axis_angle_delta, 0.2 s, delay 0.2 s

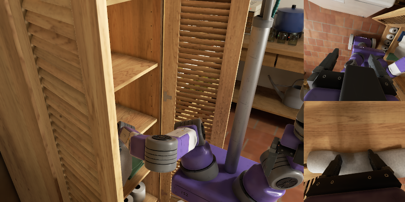R 223 -505 803, 12 -56 -82, -98 -21 0, 80. L 289 200 1164, 0 0 -100, 0 -100 0, 94. Camera 800 161 1610, -71 -48 -51, -56 83 0

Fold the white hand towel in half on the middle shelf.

right position: 0.2 0.1 -0.3; rotation: 0.70 0.21 0.68 0.5; gripper: 8.0
left position: 0.1 0.0 0.0
